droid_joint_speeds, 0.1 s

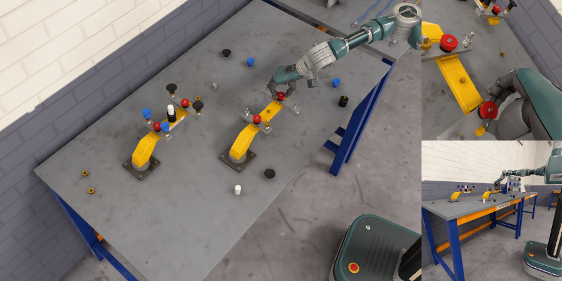R joints 94 35 -96 92 66 -59 49, 641 -41 993, 1 0 -100, 96 29 1, 19, tips 10 29 124, 23 63 125, 4 63 125, -10 41 58, -21 40 52. Torso joints 691. Base. Camera 362 972 2155, 29 -50 -82, -88 -48 -2

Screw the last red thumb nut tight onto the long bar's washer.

[0.00, -0.01, -0.01, 0.02, -0.07, -0.05, 0.15, 0.95, 0.009, 0.000, 0.000, 0.000, 0.000, 0.000, 0.000, 0.000, 0.000, 0.000, 0.000, 0.000, 0.000, 0.000, 0.000, 0.000, 0.000, 0.000, 0.00]
